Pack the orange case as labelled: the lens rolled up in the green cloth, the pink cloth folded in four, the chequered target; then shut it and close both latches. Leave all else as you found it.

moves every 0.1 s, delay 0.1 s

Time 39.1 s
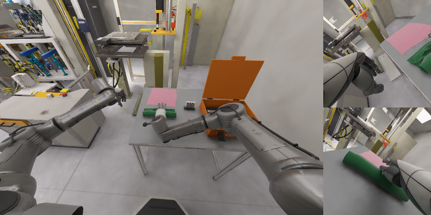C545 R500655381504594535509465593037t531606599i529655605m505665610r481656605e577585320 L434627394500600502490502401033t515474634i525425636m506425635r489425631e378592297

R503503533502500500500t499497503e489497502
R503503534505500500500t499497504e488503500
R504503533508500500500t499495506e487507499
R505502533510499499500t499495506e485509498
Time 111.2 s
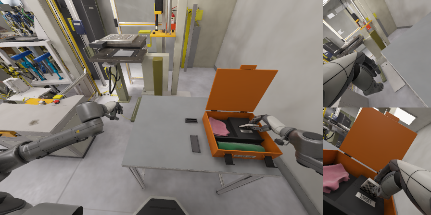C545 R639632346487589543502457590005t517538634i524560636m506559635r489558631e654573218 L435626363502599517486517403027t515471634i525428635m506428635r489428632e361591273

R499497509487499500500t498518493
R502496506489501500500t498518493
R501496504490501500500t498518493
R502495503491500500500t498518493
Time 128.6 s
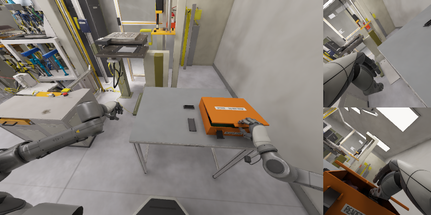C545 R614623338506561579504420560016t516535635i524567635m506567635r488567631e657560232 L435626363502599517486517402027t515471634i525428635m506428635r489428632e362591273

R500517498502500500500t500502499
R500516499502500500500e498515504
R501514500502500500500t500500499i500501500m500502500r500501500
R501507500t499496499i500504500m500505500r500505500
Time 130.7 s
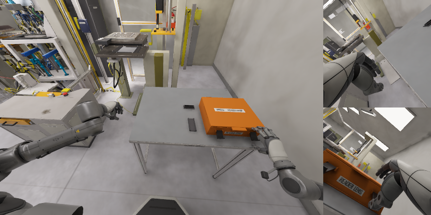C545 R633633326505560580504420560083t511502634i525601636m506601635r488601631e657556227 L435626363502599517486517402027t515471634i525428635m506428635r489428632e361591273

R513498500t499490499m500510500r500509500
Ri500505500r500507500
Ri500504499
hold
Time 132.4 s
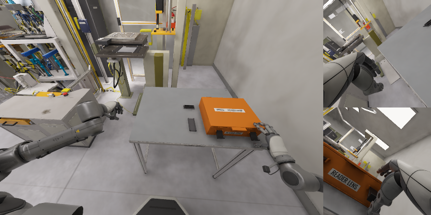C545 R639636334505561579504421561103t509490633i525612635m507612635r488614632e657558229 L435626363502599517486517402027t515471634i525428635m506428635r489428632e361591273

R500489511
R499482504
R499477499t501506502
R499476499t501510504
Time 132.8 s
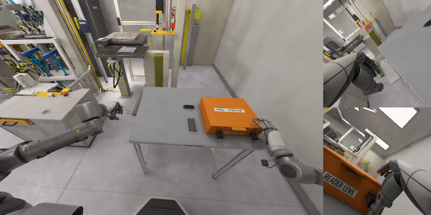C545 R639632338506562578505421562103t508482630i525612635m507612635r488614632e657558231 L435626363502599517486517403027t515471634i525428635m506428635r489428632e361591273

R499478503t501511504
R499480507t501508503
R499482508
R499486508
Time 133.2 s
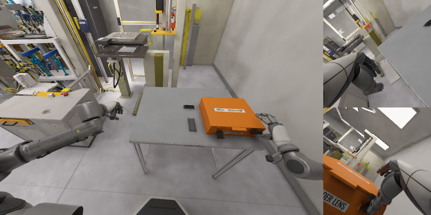C545 R639623340506562579504421561103t509493634i525612635m507612635r488614632e657550230 L435626363502599517486517402027t515471634i525428635m506428635r489428632e361591273

R499489508t500501500
R499493507t500499500
R499496503t500497499
R499499495t499496499
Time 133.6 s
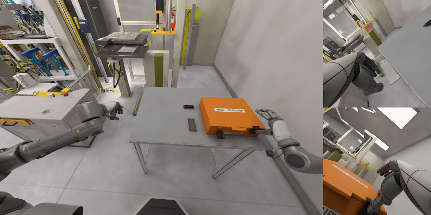C545 R639620343506561579504421561103t509494634i525612635m507612635r488614632e657549231 L435626363502599517486517402027t515471634i525428635m506428635r489428632e361591273

R499499486
R494501480
R485506478
R474509482
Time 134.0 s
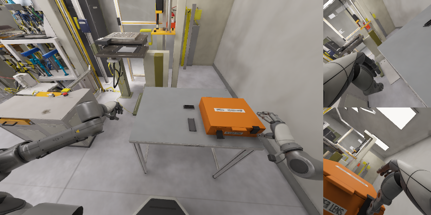C545 R637620337506561579504421561103t509490633i525612635m507613635r488614632e657547229 L435626363502599517486517402027t515471634i525428635m506428635r489428632e361591273

R463512488
R456512493e500527505
R453511495
R452510496
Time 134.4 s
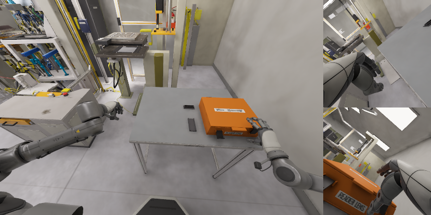C545 R621626333506561579504421561103t509490633i525612635m507613635r488614632e657555229 L435627363502599517486517402027t515471634i525428635m506428635r489428632e362591273

R453512496
R453512497
R453510497e491542510
R459508496
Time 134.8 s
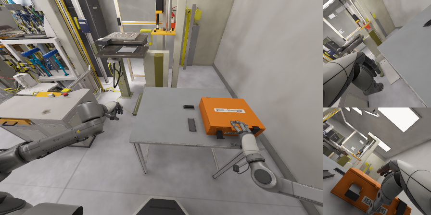C545 R600631332506561579504421561103t509490633i525612635m507612635r488614632e655572231 L435627363502599517486517402027t515471634i525428635m506428635r489428632e362591273

R469507497
R481504498
R492501498
hold
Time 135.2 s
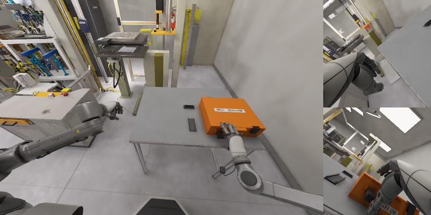C545 R588634331506561579504421561103t509490633i525612635m507613635r488614632e651585234 L435626363502599517486517402027t515471634i525428635m506428635r489428632e362591273

hold
hold
hold
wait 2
R501500499
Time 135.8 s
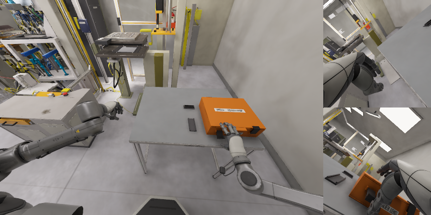C545 R588634331506561579504421561103t509490633i525612635m507613635r488614632e651585234 L435626363502599517486517402027t515471634i525428635m506428635r489428632e362591273

hold
R500499499
hold
R499500501
R500503509
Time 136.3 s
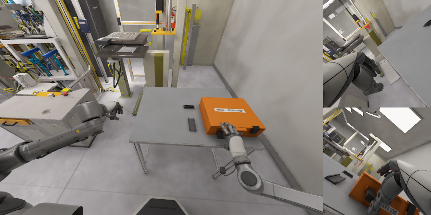C545 R589634331506561579504421561103t509490633i525612635m507613635r488614632e651585234 L435626363502599517486517402027t515471634i525428635m506428635r489428632e362591273

R501506517
R501504522499501500500
R500500522e497504515
R500492513500500500500
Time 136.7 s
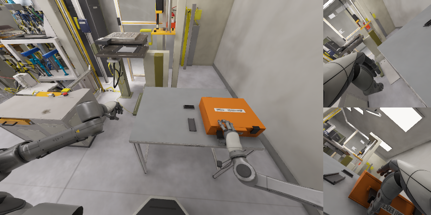C545 R589636339506562578505421562103t509490633i525612635m507613635r488614632e650588237 L435626363502599517486517402027t515471634i525428635m506428635r489428632e362591273

R500484504
R501479500t501507503
R502478499t501511504
R501479502t502513504
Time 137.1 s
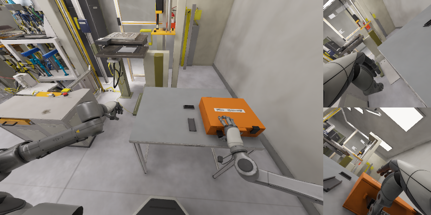C545 R589630341506562578505422562103t508482630i525612635m507613635r488614632e651586240 L435626363502599517486517403027t515471634i525428635m506428635r489428632e362591273

R501480506t501511504
R500482507
R500485508e502493507
R501489509t500501500e501494509
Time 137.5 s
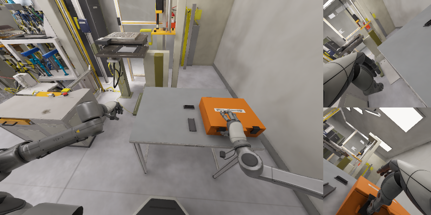C545 R589622344506562578505422562102t509494634i525612635m507613635r488614632e652581240 L435626363502599517486517402027t515471634i525428635m506428635r489428632e362591273

R501492508t500499500
R500495505t499496499
R500498499t499496499
R499500489t500497499
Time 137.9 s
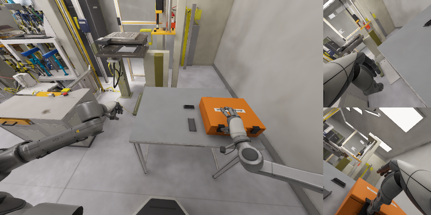C545 R590619347506562578505421562103t509492634i525612635m507613635r488614632e652579243 L435626363502599517486517402027t515471634i525428635m506428635r489428632e362591273

R499501480
R499496474
R502489471
R506479469e509469484
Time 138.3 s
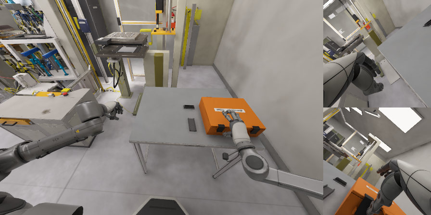C545 R589618338506562578505421562103t509490633i525612635m507613635r488614632e653578239 L435626363502599517486517402027t515471634i525428635m506428635r489428632e362591273

R510473470e509458485
R508476477
R505482484
R503491492
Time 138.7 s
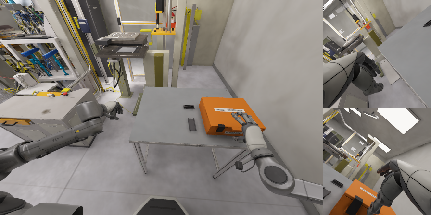C545 R593608327506562578505421562103t509490633i525612635m507613635r488614632e657562232 L435626363502599517486517402027t515471634i525428635m506428635r489428632e362591273

R501497497
R500499499
hold
hold
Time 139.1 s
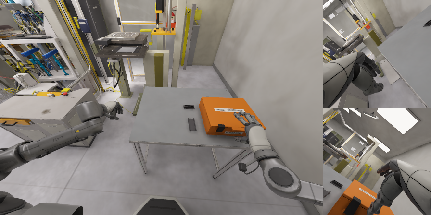C545 R593607326506562578505421562103t509490633i525612635m507613635r488614632e657559230 L435626363502599517486517402027t515471634i525428635m506428635r489428632e362591273

hold
hold
hold
hold
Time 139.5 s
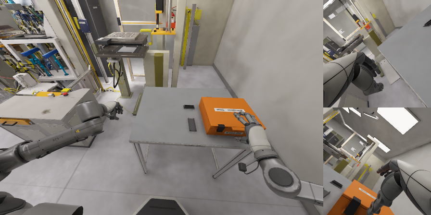C545 R593607326506562578505421562103t509490633i525612635m507613635r488614632e657559230 L435626363502599517486517402027t515471634i525428635m506428635r489428632e362591273

hold
hold
hold
hold
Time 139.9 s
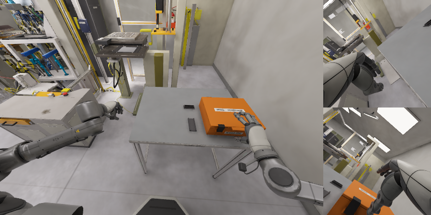C545 R593607326506562578505421562103t509490633i525612635m507613635r488614632e657559230 L435626363502599517486517402027t515471634i525428635m506428635r489428632e362591273

done
